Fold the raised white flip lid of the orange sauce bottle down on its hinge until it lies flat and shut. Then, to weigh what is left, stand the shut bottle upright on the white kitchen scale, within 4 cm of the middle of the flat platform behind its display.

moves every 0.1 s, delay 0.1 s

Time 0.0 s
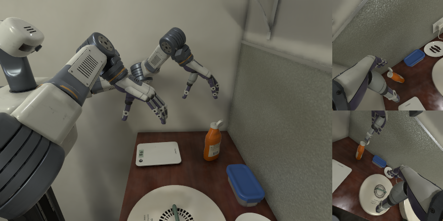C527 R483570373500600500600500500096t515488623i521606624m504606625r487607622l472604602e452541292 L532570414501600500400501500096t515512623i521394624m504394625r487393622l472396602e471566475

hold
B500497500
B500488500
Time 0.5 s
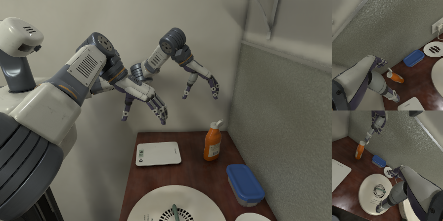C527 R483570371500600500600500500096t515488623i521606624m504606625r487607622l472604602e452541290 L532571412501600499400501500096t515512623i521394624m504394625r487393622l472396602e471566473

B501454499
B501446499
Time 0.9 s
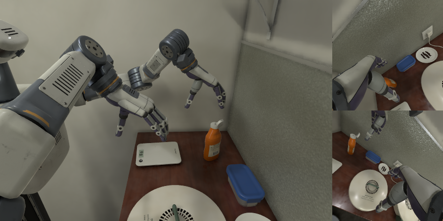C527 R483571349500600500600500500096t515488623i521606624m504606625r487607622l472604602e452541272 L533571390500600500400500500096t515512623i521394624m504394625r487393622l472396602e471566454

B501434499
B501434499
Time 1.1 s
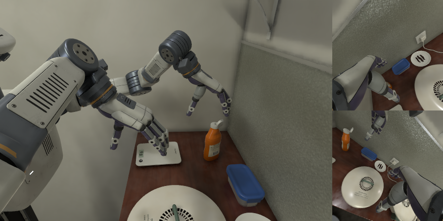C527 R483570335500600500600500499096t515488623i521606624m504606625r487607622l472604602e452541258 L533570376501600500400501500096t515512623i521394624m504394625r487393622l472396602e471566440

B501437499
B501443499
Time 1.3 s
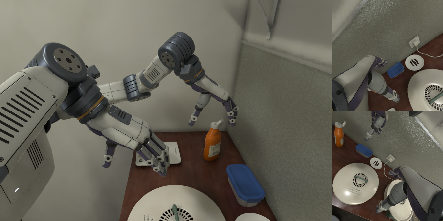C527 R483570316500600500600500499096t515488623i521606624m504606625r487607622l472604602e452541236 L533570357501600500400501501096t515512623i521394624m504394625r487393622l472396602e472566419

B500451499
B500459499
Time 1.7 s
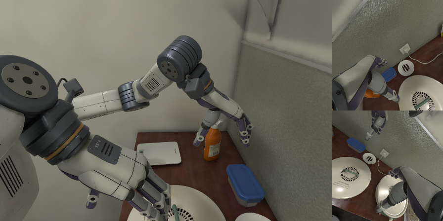C527 R483570299500600500600500499096t515488623i521606624m504606625r487607622l472604602e451541221 L533570340501600500400501501096t515512623i521394624m504394625r487393622l472396602e472566403

B500492500
hold
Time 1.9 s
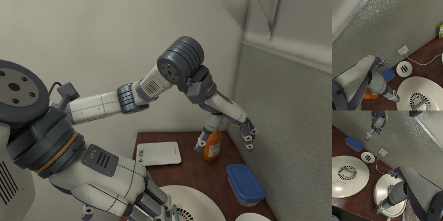C527 R484571295500600501600500499096t515488623i521606624m504606625r487607622l472604602e452541216 L533570336501600500400501501096t515512623i521394624m504394625r487393622l472396602e472566398

hold
hold
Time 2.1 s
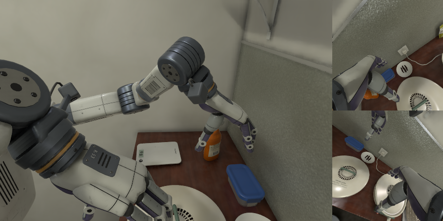C527 R484571296500600500600500499096t515488623i521606624m504606625r487607622l472604602e451541216 L533571337500600500400500501096t515512623i521394624m504394625r487393622l472396602e472566398

hold
hold
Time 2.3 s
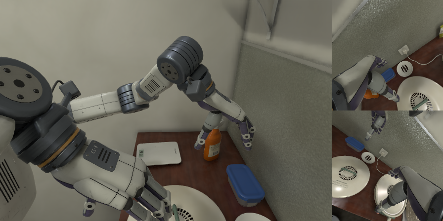C527 R483570297500600500600500499096t515488623i521606624m504606625r487607622l472604602e452541216 L533570338501600500400501501096t515512623i521394624m504394625r487393622l472396602e472566398

hold
hold
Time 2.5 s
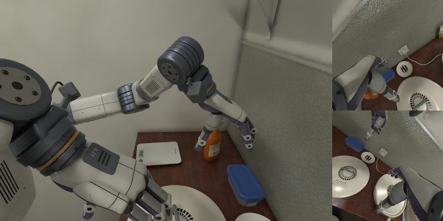C527 R484571296500600500600500499096t515488623i521606624m504606625r487607622l472604602e452541216 L533571337501600500400501501096t515512623i521394624m504394625r487393622l472396602e472566398

hold
hold
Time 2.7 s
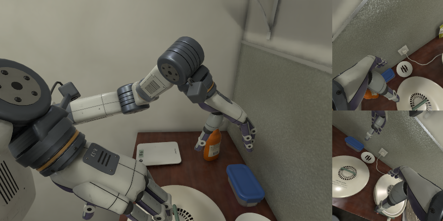C527 R483570296500600500600500499096t515488623i521606624m504606625r487607622l472604602e451541216 L533570337501600500400501501096t515512623i521394624m504394625r487393622l472396602e472566398

hold
L503504514501503500500
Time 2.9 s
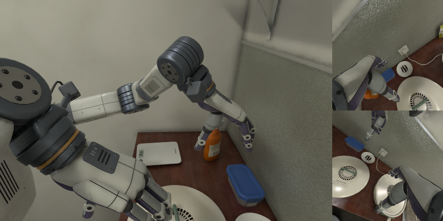C527 R483570297500600500600500499096t515488623i521606624m504606625r487607622l472604602e452541216 L533570337501600500400501501096t515512623i521394624m504394625r487393622l472396602e472566398

L506508531501506500500
L508513548501508500500
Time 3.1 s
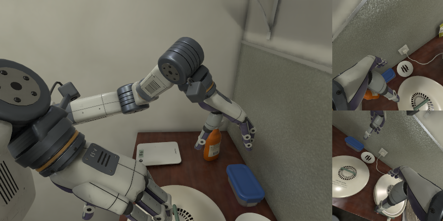C527 R483571296500600500600500499096t515488623i521606624m504606625r487607622l472604602e451541216 L534571340501600501400500503096t515512623i521394624m504394625r487393622l472396602e472567399

L509515554501509500500
L510516554501510499500
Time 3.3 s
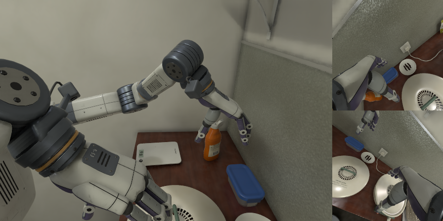C527 R483570296500600500600500499096t515488623i521606624m504606625r487607622l472604602e451541216 L536574350501600502400500509096t515512623i521394624m504394625r487393622l472396602e470570406

L511516550501510499500
L511516549501510500500
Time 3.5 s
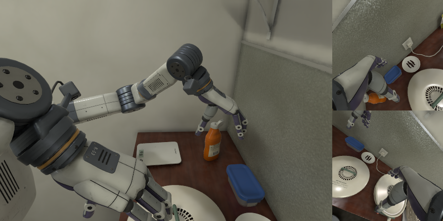C527 R483570297500600500600500499096t515488623i521606624m504606625r487607622l472604602e452541216 L538577362502600502401501517096t515512623i521394624m504394625r487393622l472396602e467573414

L511515550502510500500e484508526
L512515553502510499500e484507524
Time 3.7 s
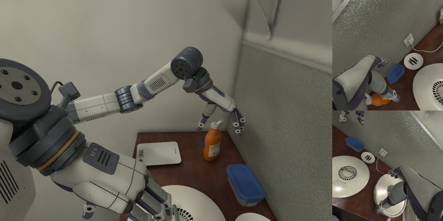C527 R483570296500600500600500499096t515488623i521606624m504606625r487607622l472604602e451541216 L540581371501600503403501524096t515512623i521394624m504394625r487393622l472396602e463576419

L512514554501510499500e485505521
L511515554501510500500
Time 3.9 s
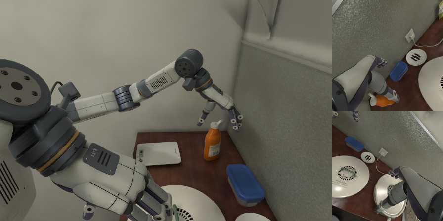C527 R483571296500600500600500499096t515488623i521606624m504606625r487607622l472604602e451541216 L543584382502600504405501531096t515512623i521394624m504394625r487393622l472396602e460577424

L510515554502510499500
L510517554502510499500
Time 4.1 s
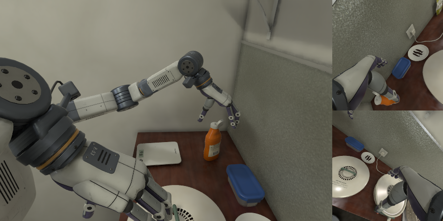C527 R483570297500600500600500499096t515488623i521606624m504606625r487607622l472604602e451541216 L545587393502600505407501537096t515512623i521394624m504394625r487393622l472396602e457578428

L511517554502510499500
L511516553501510500500
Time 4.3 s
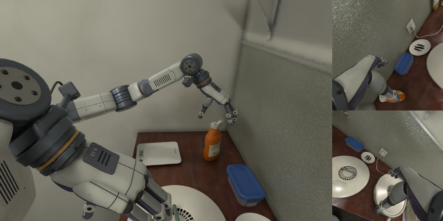C527 R483570296500600500600500499096t515488623i521606624m504606625r487607622l472604602e451541216 L547590404504600506410501544096t515512623i521394624m504394625r487393622l472396602e455580430

L510514551501509500500
L507510540502508499500
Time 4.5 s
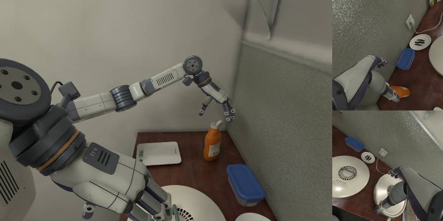C527 R483570297500600500600500499096t515488623i521606624m504606625r487607622l472604602e451541216 L549593415504600506413500550096t515512623i521394624m504394625r487393622l472396602e455580431

L504508528502506499500
L502504514
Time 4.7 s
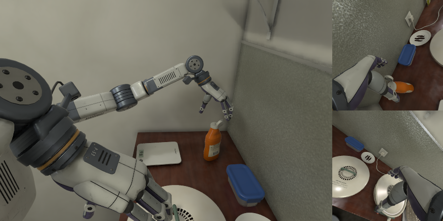C527 R484571297500600500600500499096t515488623i521606624m504606625r487607622l472604602e451541216 L551595423505600507416500555096t515512623i521394624m504394625r487393622l472396602e456579430

hold
hold
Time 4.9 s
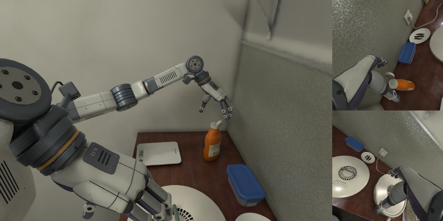C527 R483570297500600500600500499096t515488623i521606624m504606625r487607622l472604602e451541216 L551596425505600507417500556096t515512623i521394624m504394625r487393622l472396602e456578429

L500500500
hold
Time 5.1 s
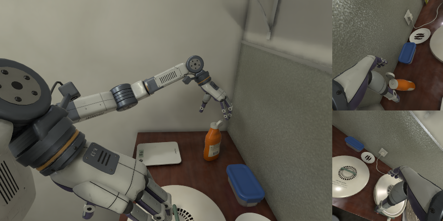C527 R483570296500600500600500499096t515488623i521606624m504606625r487607622l472604602e451541216 L551596425505600507417500556096t515512623i521394624m504394625r487393622l472396602e456578429

hold
L501513500
L502525501
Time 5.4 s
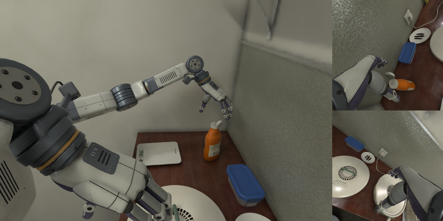C527 R483570297500600500600500499096t515488623i521606624m504606625r487607622l472604602e451541216 L551596426505600507417500556096t515512623i521394624m504394625r487393622l472396602e456578429

L499526507
L494515515
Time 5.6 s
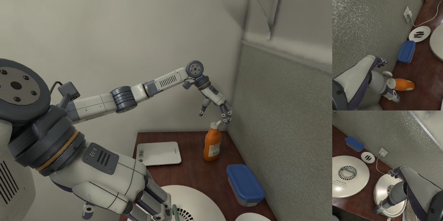C527 R483570296500600500600500499096t515488623i521606624m504606625r487607622l472604602e451541216 L552602426505600507417500556096t515512623i521394624m504394625r487393622l472396602e456581430

L488506520
L485501523
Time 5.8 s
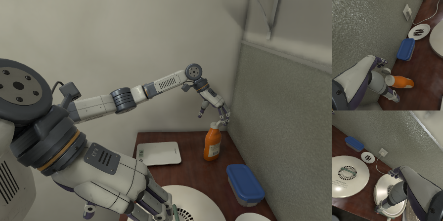C527 R484571297500600500600500499096t515488623i521606624m504606625r487607622l472604602e451541216 L549605430505600507417500556096t515512623i521394624m504394625r487393622l472396602e453583433

L485501523
L487503523500499500500
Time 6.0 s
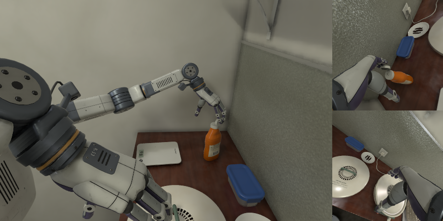C527 R483570297500600500600500499096t515488623i521606624m504606625r487607622l472604602e451541216 L547605434505600507417500556096t515512623i521394624m504393625r487393622l472396602e452583434

L491507517e490500510
L494509511
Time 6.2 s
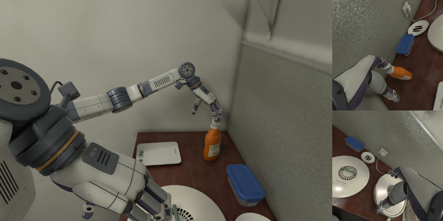C527 R483570296500600500600500499096t515488623i521606624m504606625r487607622l472604602e451541216 L544605438505600507417501555096t515512623i521394624m504393625r487393622l472396602e449584436

L497509506
L499508503
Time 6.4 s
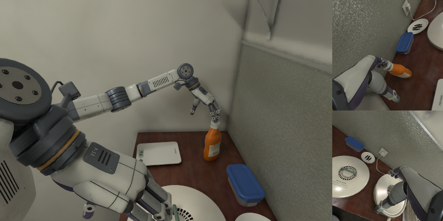C527 R483570297500600500600500499096t515488623i521606624m504606625r487607622l472604602e451541216 L543607440505600507417500555096t515512623i521394624m504393625r487393622l472396602e448584438

L500505501
hold
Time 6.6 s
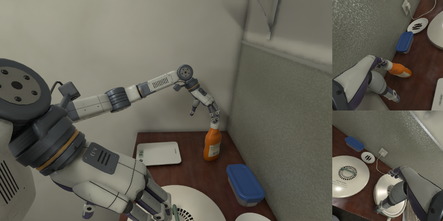C527 R483570296500600500600500499096t515488623i521606624m504606625r487607622l472604602e451541216 L543608441506600507417501555096t515512623i521394624m504393625r487393622l472396602e447585438

hold
hold
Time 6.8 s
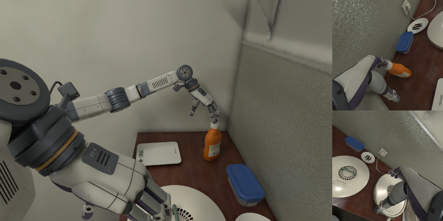C527 R483570296500600500600500499096t515488623i521606624m504606625r487607622l472604602e452541216 L543608441506600507417501555096t515512623i521394624m504393625r487393622l472396602e447585438

L507495496
L514490490t500499500m500501500r500502500l500501501
